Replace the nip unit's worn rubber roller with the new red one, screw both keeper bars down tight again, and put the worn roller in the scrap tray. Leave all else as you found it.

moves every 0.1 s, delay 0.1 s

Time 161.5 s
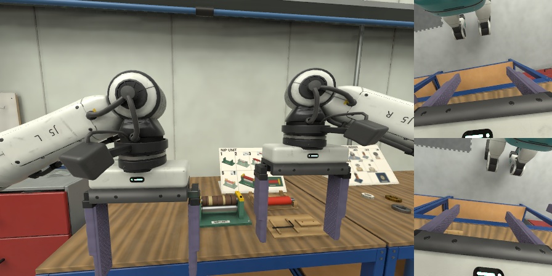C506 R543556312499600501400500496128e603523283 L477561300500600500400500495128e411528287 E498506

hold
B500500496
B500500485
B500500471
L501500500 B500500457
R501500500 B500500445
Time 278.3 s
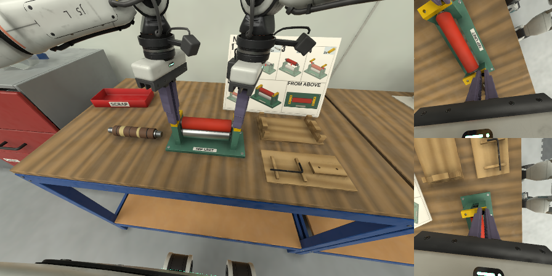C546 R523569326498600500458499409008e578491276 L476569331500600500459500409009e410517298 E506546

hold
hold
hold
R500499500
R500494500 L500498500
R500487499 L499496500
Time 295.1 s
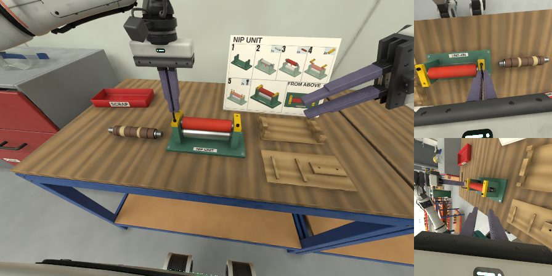C546 R556548317418557507557582494029e634528242 L476563337498600500401498511006e416512298 E506546

L514501496500520498500
L515502495500519498500
L514502495499513498500
L513502495499507497500
hold
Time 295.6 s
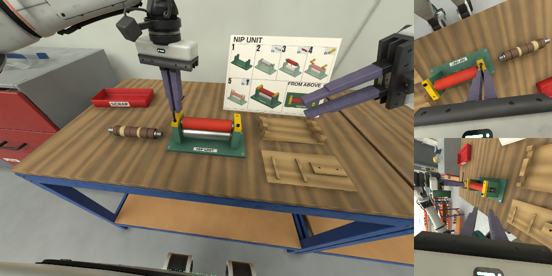C546 R556548317418557507557582494029e634528242 L477563337497600502405496532006e417512299 E506546

hold
L506501498499493497500
L500500500499485497500
L499499500499489498500
L500498500
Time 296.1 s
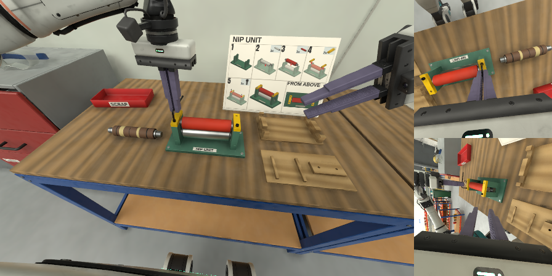C546 R556548317418557507557582494029e633528242 L476563337499600501402499518004e415513298 E506546

L501493500
L501488500
L502486499500497500500
L504488499500493500500
L510492497500485500500
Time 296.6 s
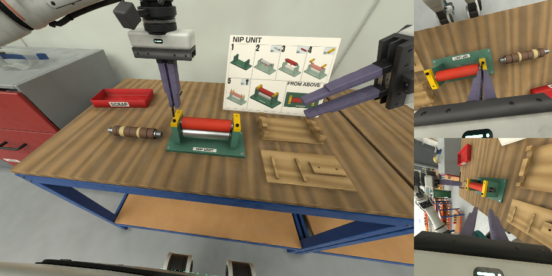C546 R556548317418557507557582494029e633528242 L477557337500600500401500513004e417510298 E506546

L516497495500476500500
L522499493500466500500e515490500
L526499492500458500500e518488499
L530498490500453499500e521488499
L532498490500450499500
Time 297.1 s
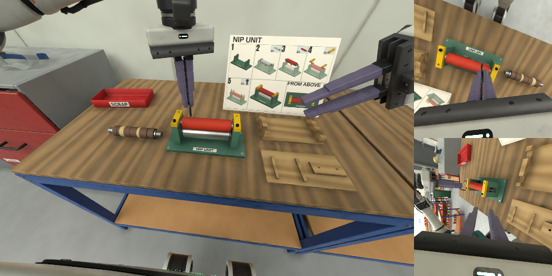C546 R556548317418557507557582494029e633528242 L490556333499600500415499447004e426505298 E506546

L532499490500449500500
L532499489500450500500
L532499489501450500500
L532499490501450499500
L530499491500453499500e525488493
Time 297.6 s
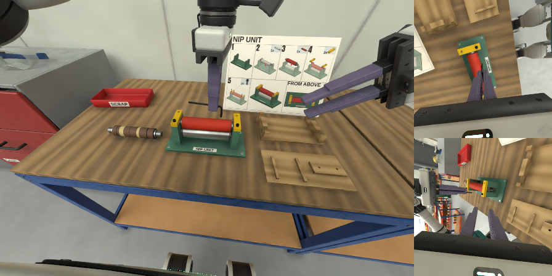C546 R556548317418557507557582494029e633528242 L509555327499600500495500400004e441499296 E506546

L525499492500458499500
L520500493500467500500
L514502495500477500500
L508506498500487499500
L503509499500495499500
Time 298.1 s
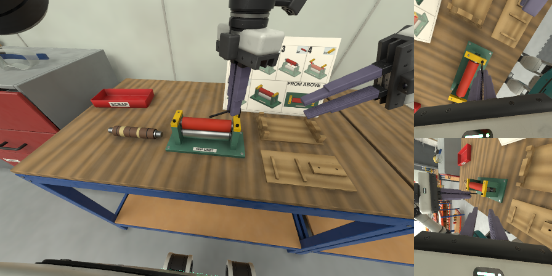C546 R556548317418557507557582494029e633528242 L518557324500600499548499412004e450496294 E506546

L500509500500498500500
L499506500
L499503499
hold
hold
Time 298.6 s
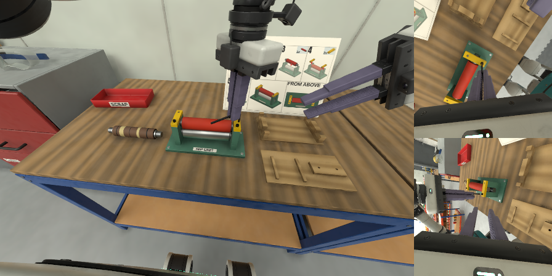C546 R556548317418557507557582494029e633528242 L518559324500600499550499413004e449497294 E506546

L500501500
L499505500
L498509500
L499508500
L500505500500502500500
L499504501500508500500
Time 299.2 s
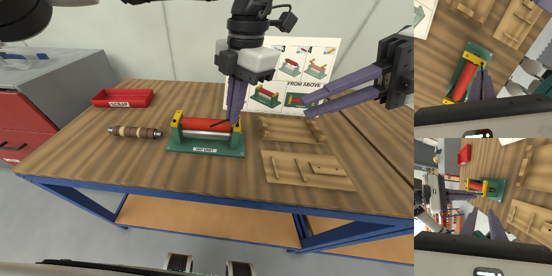C546 R556548317418557507557582494029e633528242 L518563324500600499550499413004e448498295 E506546

L498503503500515500500
L498503503500518500500
L498503504500519501500
L499503504500520501500
L499503505500520501500
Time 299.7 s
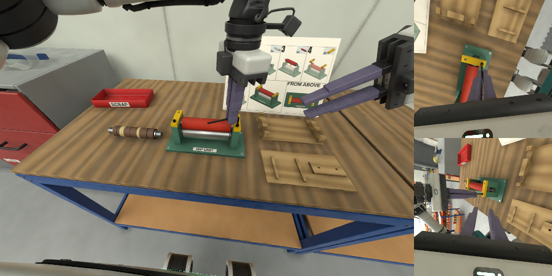C546 R556548317418557507557582494029e633529242 L517563325500600500523500403004e447501297 E506546

L499503505500520500500
L499503505500521500500
L500502505500521500500
L500502505500520500500
L500502505501520500500
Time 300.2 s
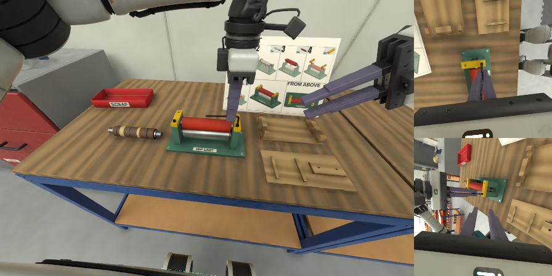C546 R556548317418557507557582494029e633529242 L517563327500600499487499401004e448504298 E506546

L501503505501521500500
L501503506500521500500
L502502506500521500500
L502503506501521500500
L503503506501521500500
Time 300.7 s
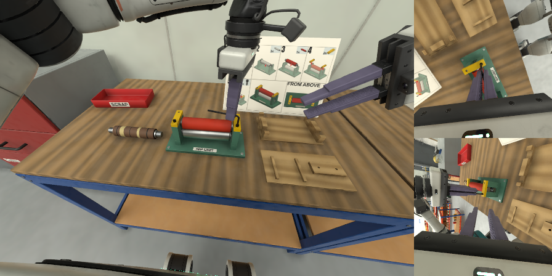C546 R556548317418557507557582494029e633529242 L518563329499600499453499412007e450506299 E506546

L503502507501521500500
L504502507501521499500
L504503507501521499500
L505503508501522499500
L506502508502522499500
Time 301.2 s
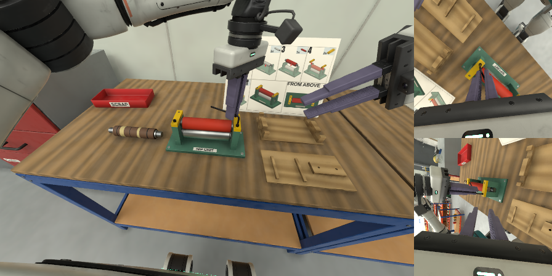C546 R556548317418557507557582494029e633529242 L518563330498600498425498434010e452508300 E506546

L506502507502520498500
L506502507501513498500
hold
hold
L503502505502491498500
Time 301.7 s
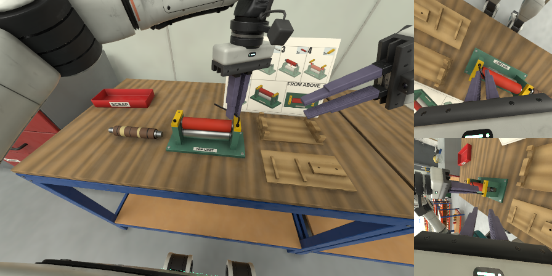C546 R556548317418557507557582494029e634529242 L519563330498600498413497451012e454509300 E506546

L501502503502480498500
L500502502502476499500
L499501500501477499500
L499501500501487499500
L499499500500496500500
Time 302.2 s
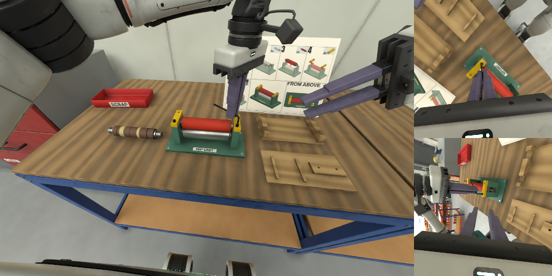C546 R556548317418557507557582494029e633529242 L518563330500600500436499423004e450507300 E506546

R497500501 L500495500
R494500501 L500490500
R489500502 L500484500501502499500
R484499503 L500482499501504497500
R479499503 L499488495500510494500
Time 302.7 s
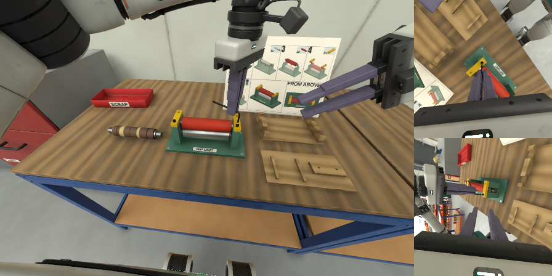C546 R553548318418557507557582494029e632528244 L518558330501600500435501424004e450505299 E506546

R475499503 L499495490500517489500
R470499504e494492511 L499498485501525484500
R468499504 L499498481503531480500
R470499503 L499499480506534478500e447522503
R473499503 L499499480508533478500
